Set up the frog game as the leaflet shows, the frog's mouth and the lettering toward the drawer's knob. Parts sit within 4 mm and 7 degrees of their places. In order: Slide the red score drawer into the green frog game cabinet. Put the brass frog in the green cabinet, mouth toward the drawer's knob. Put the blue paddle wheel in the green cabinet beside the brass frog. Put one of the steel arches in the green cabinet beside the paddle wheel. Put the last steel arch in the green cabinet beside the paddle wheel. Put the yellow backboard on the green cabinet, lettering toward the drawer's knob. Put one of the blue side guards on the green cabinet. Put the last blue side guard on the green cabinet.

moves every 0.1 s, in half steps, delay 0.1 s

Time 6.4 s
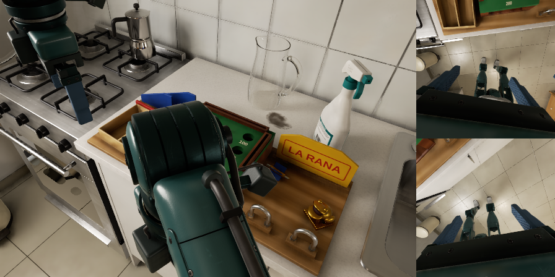C543 R495593288500600501559500419110e516557218 L447573348500600500559500419110e388547385

hold
B504499504
B514496514
B528493527
B541491539
B551489548
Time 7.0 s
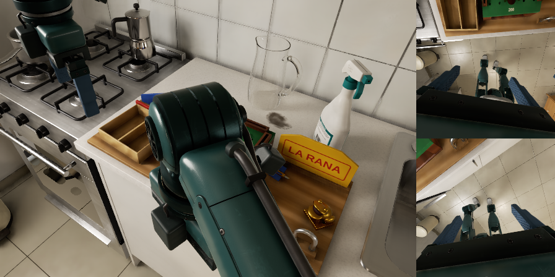C543 R500593296500600501563501423110e523557225 L449573354501600500563500423110e388547387

B557488555
B560487558
B559488557
B554489552
B545490544
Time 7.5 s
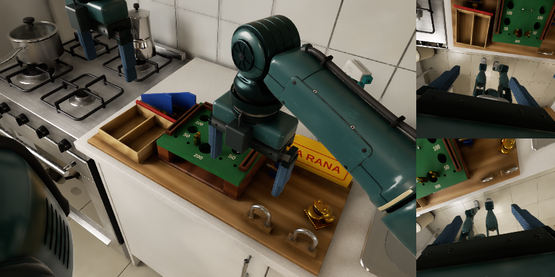C543 R519593332500600500578501437110e554557266 L457573378500600500578500437110e390547397

B534492534
B521495521
hold
hold
hold
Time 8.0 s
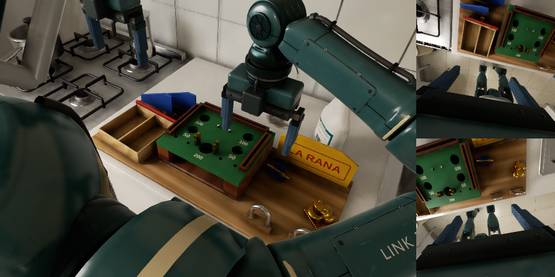C543 R524593348500600500583500444110e568557290 L458573388500600500583500444110e390547403

hold
hold
hold
hold
hold
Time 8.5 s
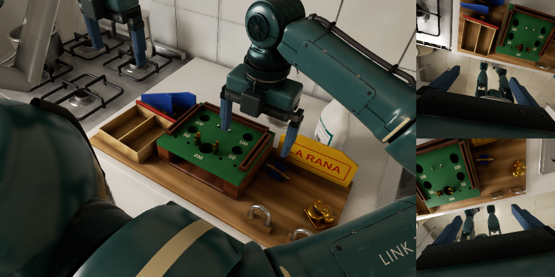C543 R523593347500600501583500444110e567557289 L458573388500600500583500444110e389547402

hold
R527506496500504500466e506488477 L503506524500500500460e492492497
R556512491500510500500e513488454 L506514551500500500460e485480493
R587520485500524500500e517504438 L511532573500502500460e484480492
R607532483500538500500e517518432 L514552589500502500460e491496497
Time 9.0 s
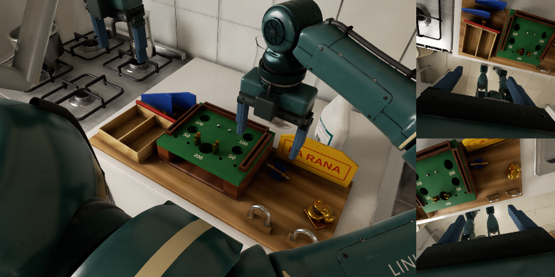C543 R531595346500600501580500440092e569556284 L459575395500600500583500444094e388545402

R616544482500546500500 L513574589500502500460e496522505
R611554482500548500500 L511590575500502500460e503536509
R599572482500548500500 L508604558503502499464
R583588486501546498500 L507612542503504499500
R558594490501538498500 L505616529
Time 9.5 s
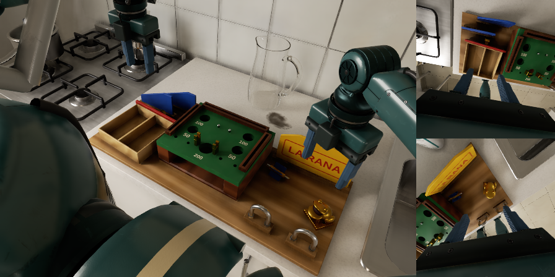C543 R560610341499600500547501412076e572562268 L461598414500600500582500442049e388550403

R534592492501528498500 L502616520500502500500
R514572496500516500500 L500608513
R503548499 L500592506
R500522500 L499566502
R498506499 L500542500
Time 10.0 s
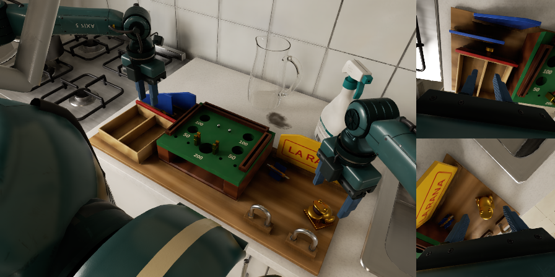C543 R567629340500600500531500405076e572570265 L462626418500600500581500441035e388563404

L500520500
R500500500
L500500500
L500500500500502500500
hold
hold
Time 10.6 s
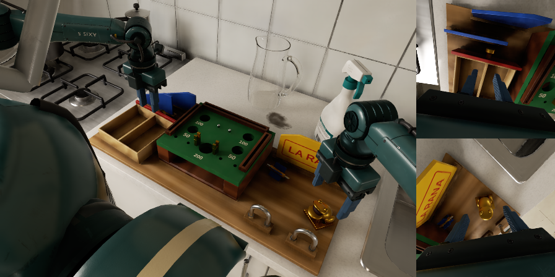C543 R567629340500600501531501405076e572570265 L462630418500600500580500441035e389565404

L499520497
L497542495500502500500
L497558495
L499560497500502500500
L500548500
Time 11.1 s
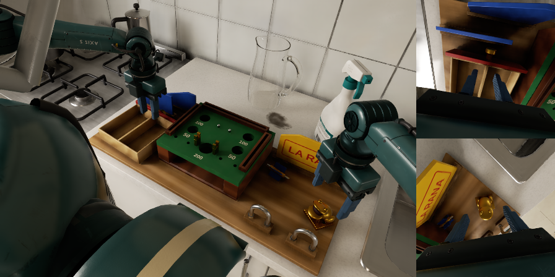C543 R567629340500600501531501405076e572570265 L461638418500600500580500440035e389569404

L500532500
L498516499
hold
L500500500
L500500500500500500464
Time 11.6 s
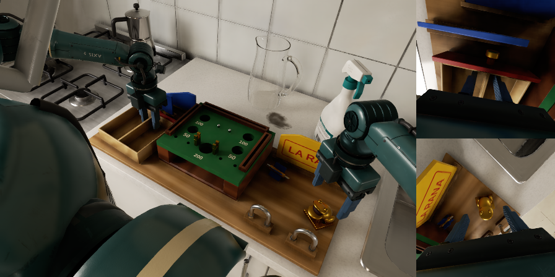C543 R567629340500600501531501405076e572570265 L461645418500600500579500439035e390572404

hold
hold
hold
hold
hold
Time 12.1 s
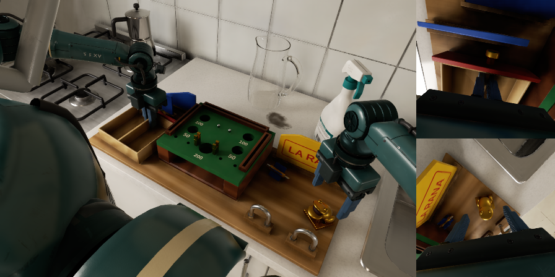C543 R567629340500600501531501405076e572570265 L461645418500600500579500439006e390572404

hold
hold
L500478500
L501452498500496500500
L499422489500484500500
L497402478500470500500
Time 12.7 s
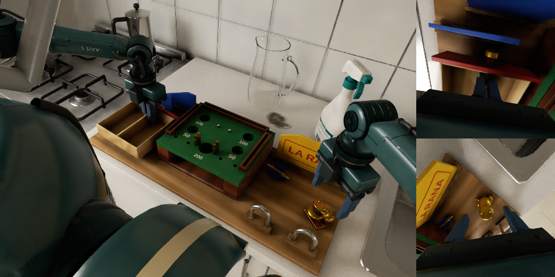C543 R567629340500600500531501405076e572570265 L461639417500600500581500441006e389570404

L496402469500456500500
L494414460500444500500
L494428454500438500500
L494434449498436499500e491470497
L494442443497436501500e497466497
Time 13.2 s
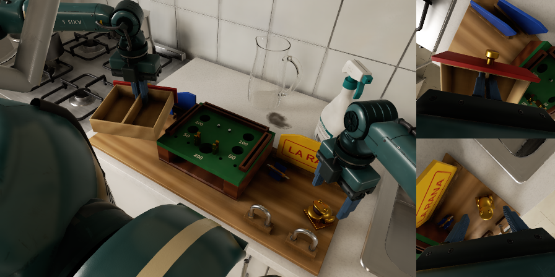C543 R567629340500600501531501405076e572570265 L460616407501600501599500485006e385561404

L495448439499436502500
L496454435500436500500
L498456432498436499500
L499464428498436499500
L501468427500436500500
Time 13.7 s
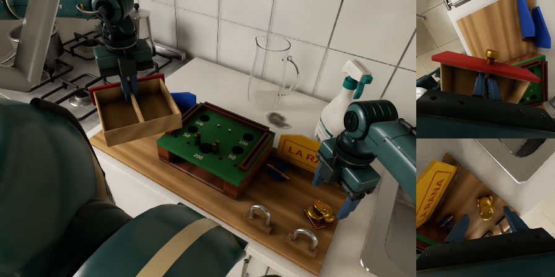C543 R567629340500600501531501405076e572570265 L458603390500600501590500543006e384554403

L503472427500436500500
L504476425498436499500e524468497
L506480424498436499500e531462496
L509486423498436499500
L513494422498436499500
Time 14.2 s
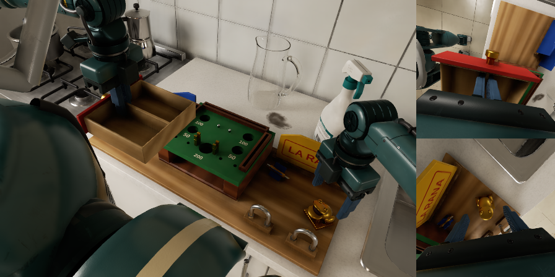C543 R567629340500600500531501405076e572570265 L459597372500600501555499583006e391546402

L516500421498436499500
L521510425498434499500
L526520429500434500500
L530532436500436500500
L533542446498436499500e571486482
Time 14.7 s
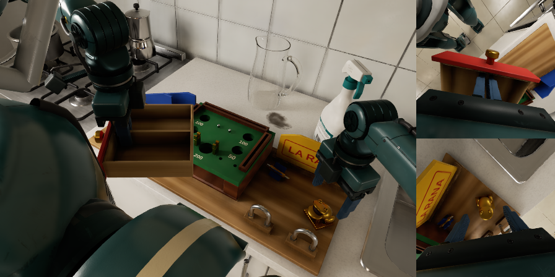C543 R567629340500600500531501405076e572570265 L465599350499600501492499600006e407538400

L531554458499436497500
L530562468501436498500
L527570475501436498500
L525578483499438497500
L518590489498444499500
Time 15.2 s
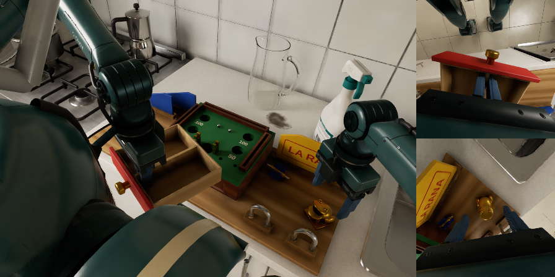C543 R567629340500600501531501405076e572570265 L472616340499600500438499578006e426538396

L515596494500454500500
L508586496501470498500
L503568499501486498500
L500550500
L500534500e511516497
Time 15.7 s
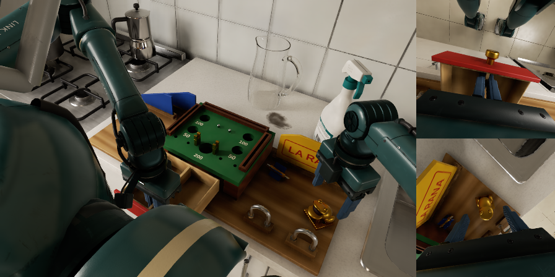C543 R567629340500600501531501405076e572570265 L475637339500600499417500556006e436551395

L500516500e508504496
hold
hold
hold
hold
L507500511
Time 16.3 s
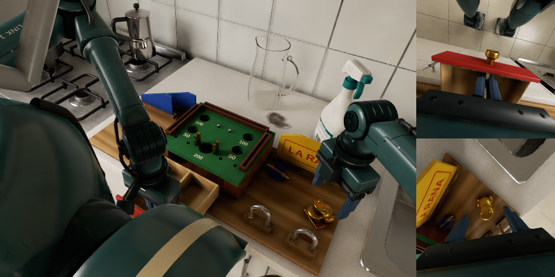C543 R567629340500600501531501405076e572570265 L475642339500600500417500556006e437553394

L514502522
L515502524500498500500
L515500524
L514500522
L513500519
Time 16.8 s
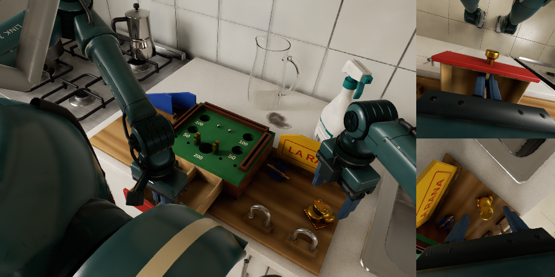C543 R567629340500600501531501405076e572570265 L479642344500600499417500556006e435553395

L509500511
hold
hold
hold
hold
L511500518
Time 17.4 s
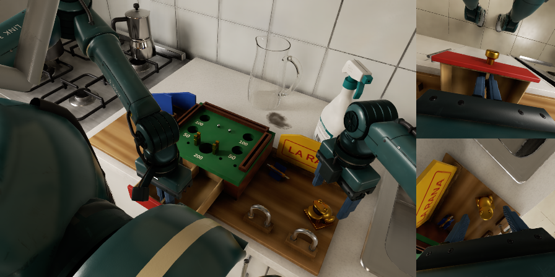C543 R567629340500600501531501405076e572570265 L480642346500600500417500556006e435554396

L524500535
L533500551
L538500557
L539502559
L538502557
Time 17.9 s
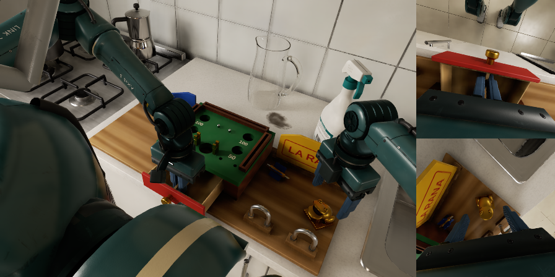C543 R567629340500600501531501405076e572570265 L487643357500600499417500556006e433555397

L530502544
L518504529e505500497
L508504513
L503502505500500500500
hold
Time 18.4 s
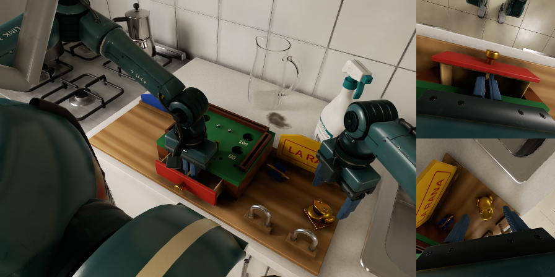C543 R567629340500600501531501405076e572570265 L493643365500600500417500556006e433556397

hold
L499504502500500500526
hold
hold
hold
L501498498
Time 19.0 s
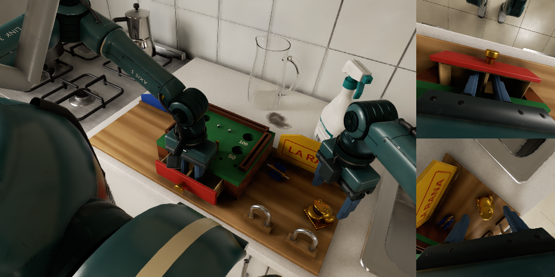C543 R567629340500600501531501405076e572570265 L493644366500600500417500556032e433556397

hold
L501486498
L499464497
L496446494
L491438489
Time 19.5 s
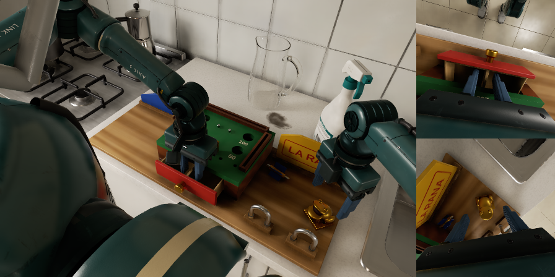C543 R567629340500600501531501405076e572570265 L493638365500600500417500556032e432554397

L482450473
L470476452
L467506449
L476536465
L492544491
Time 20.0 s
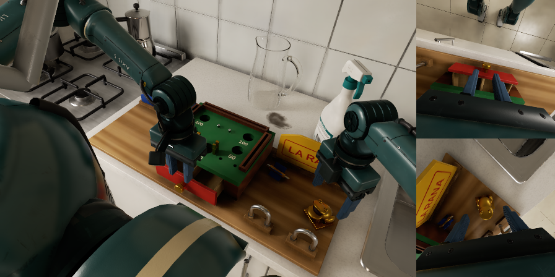C543 R567629340500600501531501405076e572570265 L487632356500600500417500556032e430548397

L511532516
L525518534
L527508539
L523502537
L518500529
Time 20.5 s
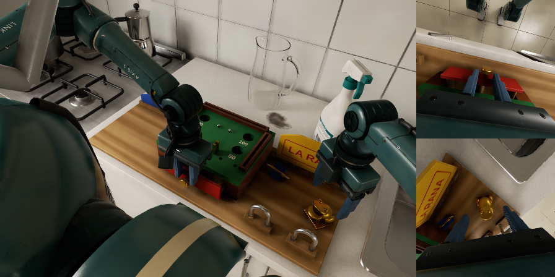C543 R567629340500600501531501405076e572570265 L491638362500600500417500556032e432553397

L509500516
L504500506
hold
hold
R499526502 L501494498
R501552504 L497488495e499484497
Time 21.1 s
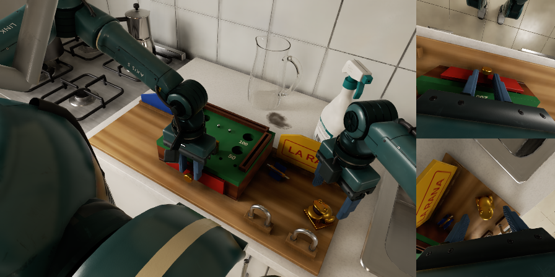C543 R567629340500600501531501405076e572570265 L492638365500600500417500556032e432554397

R501568503 L497470495
R500568500 L498450499500502500503
R498556499 L489428509500506500500
R498538499501500498460 L475416519500514500496
R500518500501500498460 L457422534500532500500
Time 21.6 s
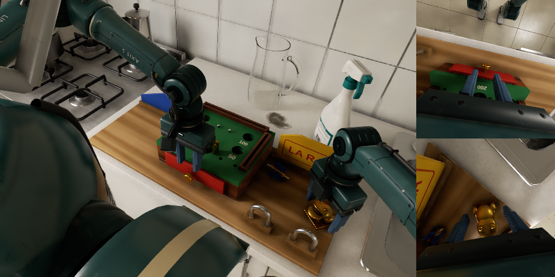C543 R567645340500600500531500405076e571576266 L491628365500600500418500557035e428547397

R500506500500500500460 L440436547499550502500
R499500502500500500460 L430452557499558502500
R499498502500500500460 L428462558500562500500
R499498502500500500490 L428470558500564500500
R500498500500500500490 L425474559499564502500e409502501
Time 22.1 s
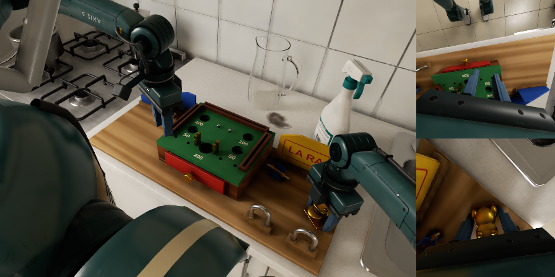C543 R567647340500600500531500405052e571577267 L476611377500600500451500587030e406542401

R500498500500500500490 L425478559501564503500
L426482557502564501500
L425484559500562500500
L425486561499562502500
L424486563499564502500
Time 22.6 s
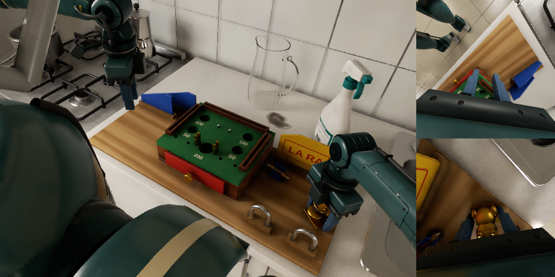C543 R567647340500600500531500405052e571577267 L456605393500600500507500600030e381545400

L424488563502562501500
L425490559502550501500e435516474
L432492551499534502500e447512476
L449494538499520502500e464508482
L466496527
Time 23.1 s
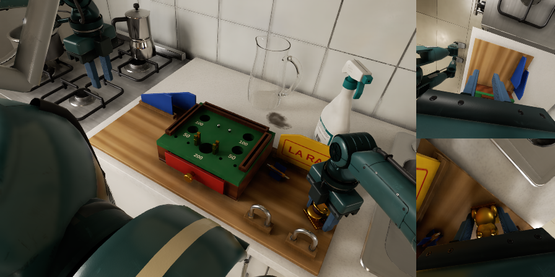C543 R566647340500600500531500405052e571577267 L436602409500600500553500585030e362551394

L483498513502502501500
hold
hold
hold
L500500500
hold
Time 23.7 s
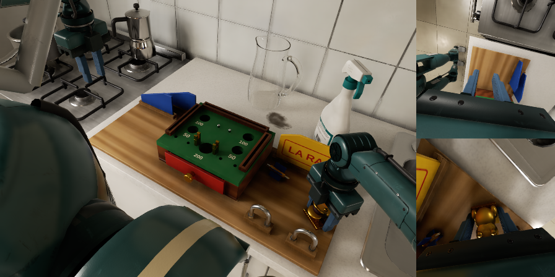C543 R567647340500600500531500405052e571577267 L431602413500600501556500583030e359552392

R498496499
hold
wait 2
R500482500
R496464505
R483442520500494500500
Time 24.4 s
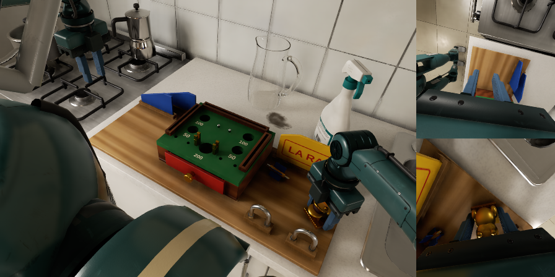C543 R566645340500600500531500405052e571577267 L431602413500600501556500583030e359551392

R467430535500488500500
R453428554500482500500
R439436564500476500500e492478569
R430446571500472500500e485480582
R426454576500470500500e478480590
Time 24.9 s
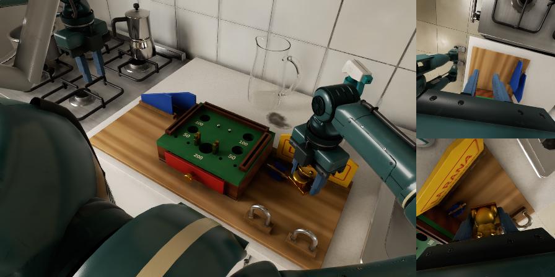C543 R555628353500600501546500411052e570572277 L431602413500600501556500583030e359551392

R425462578500470500500
R427466581500470500500
R424472582500470500500
R424476582502470501500
R424482582502470501500
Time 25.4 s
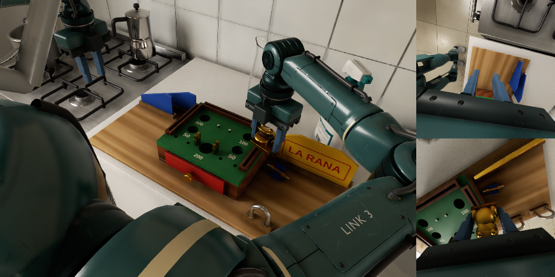C543 R534619375500600500569500427052e562568302 L431602413500600501556500583030e359551392

R424490582502470501500e434486583
R428500577503476499500
R440510566503484499500
R459522545500492500500
R480530523500496500500
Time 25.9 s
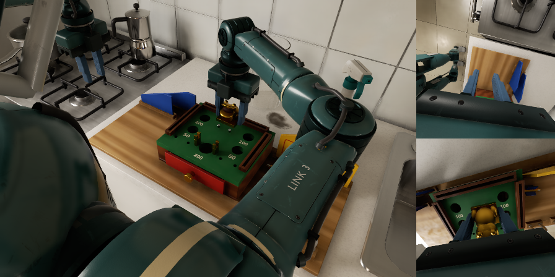C543 R516619395500600500583500444052e544567323 L431602413500600501556500583030e359552392

R493530508
R499524502
R500512500
hold
hold
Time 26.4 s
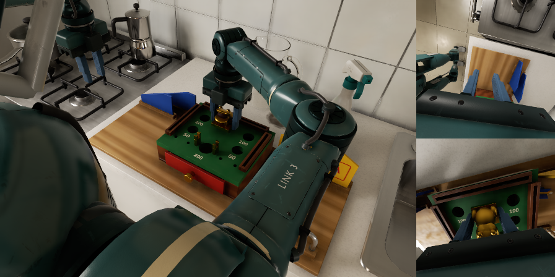C543 R514625397500600501583500444052e540570326 L431602413500600501556500583030e359552392

hold
hold
R501500498
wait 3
R499502502
R499506502
R499508502
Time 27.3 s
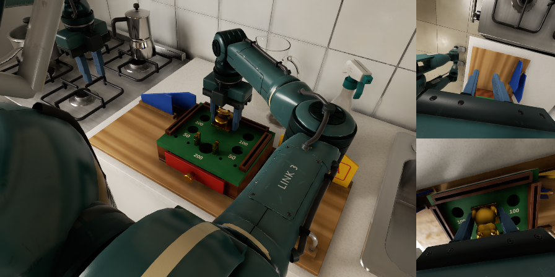C543 R514626397500600500583500444052e540570326 L431602413500600501556500583030e359552392

R500506500
R500504500
R501506498
R501508498
R500510500
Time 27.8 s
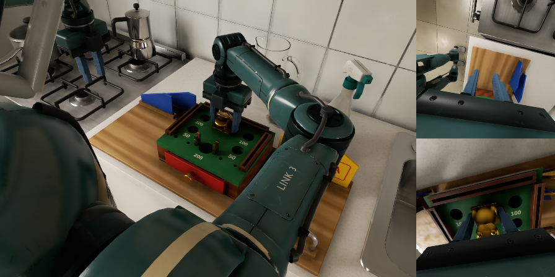C543 R514628397500600500583500444052e540572326 L431602413500600501556500583030e359552392

R500506500
hold
hold
R500500500500502500516
hold
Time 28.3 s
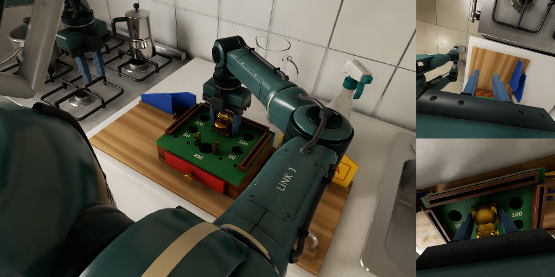C543 R514630397500600501583500444052e540573326 L431602413500600501556500583030e359552392

R498500499500500500500
hold
hold
hold
R500474500
R500448500500498500508
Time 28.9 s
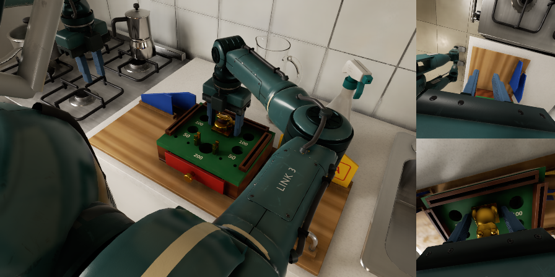C543 R514630397500600501583500444068e540573326 L431602413500600501556500583030e359552392

R497434495500488500500
R493438489500476500500
R489452484500458500500
R485468476500442500500e512480489 Le498500499
R482478473500434500500e515482488
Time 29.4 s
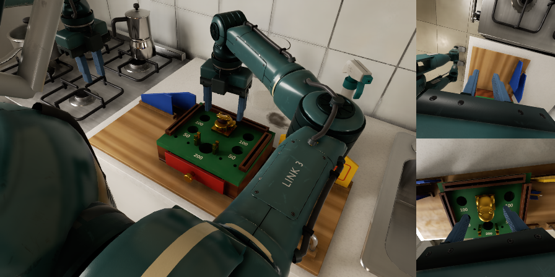C543 R513615395500600501592500460076e542566325 L431602413500600501556500583030e359552392

R482484473500432500500
R480488470498432499500
R479490470498432499500
R480492470500432500500
R481494468499432502500
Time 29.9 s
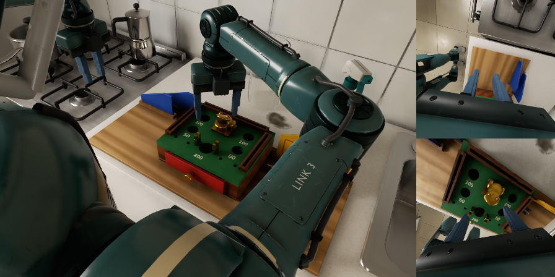C543 R507611387500600501598500522076e545564322 L431602413500600501556500583030e359552392

R479498468497432501500
R479500468498434499500e509494491
R477506467500440500500
R477510467500450500500
R484520478500470500500
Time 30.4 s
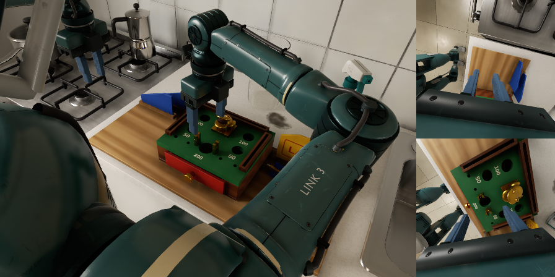C543 R502610378500600500567500574076e548564319 L431602413500600501556500583030e359552392

R494524492500488500500
R499518497
hold
hold
hold
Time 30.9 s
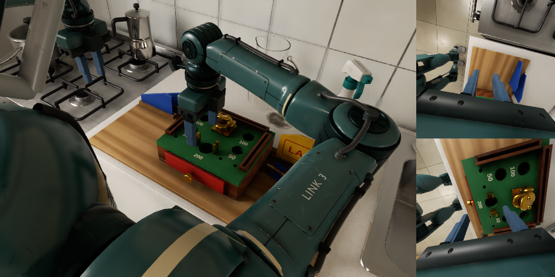C543 R499614375499600500556500583076e549566318 L431602413500600501556500583030e359552392

R520490498
R546480494500502500500
R578484488500506500500
R600496485500510500500
R611516484500512500500
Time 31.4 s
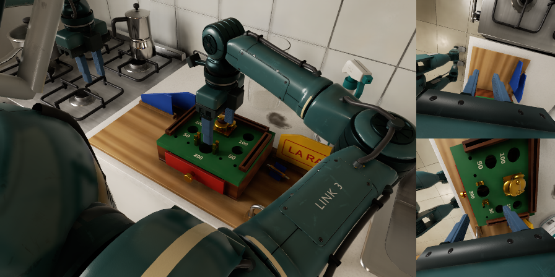C543 R512612373499600500558500581076e554565314 L431602413500600501556500583030e359552392

R611534482500512500500e541510440
R605550482500512500500
R596556486500512500500
R577566490500510500500
R557568494501508498500
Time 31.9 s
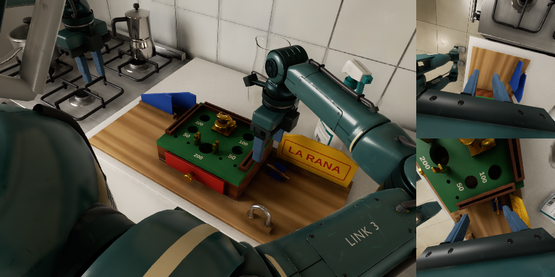C543 R539623369499600500567501574076e563570299 L431602413500600501556500583030e359553392

R531558496
R509540499
R500520500500500500500
hold
hold
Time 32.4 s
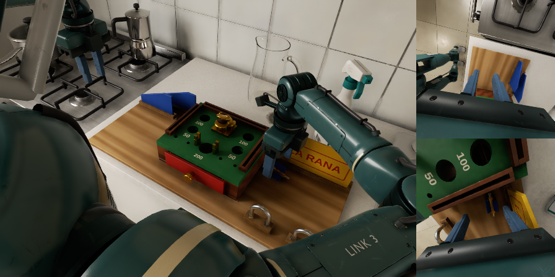C543 R545634368499600500569500573076e564575295 L431602413500600501556500583030e359553392

hold
R496516501500502500504e497498501 Le500488500
R494534500500504500500
R496548499500504500500
R499550497
R498538499500502500500
